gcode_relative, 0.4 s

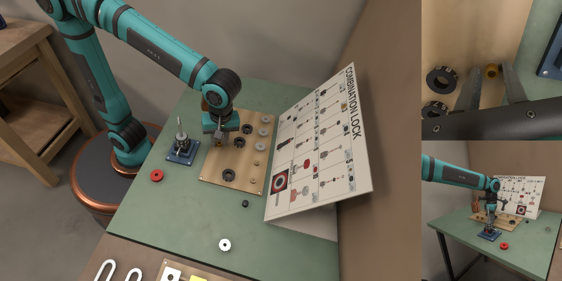R 467 -266 26, 0 0 -100, -100 -7 0, 29. Camera 406 -769 655, 4 63 -78, 100 -6 0

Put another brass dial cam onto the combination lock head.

G91 G1 X0.4 Y0.2 Z-0.6 A0.3 B-0.3 C0.0 S13.0
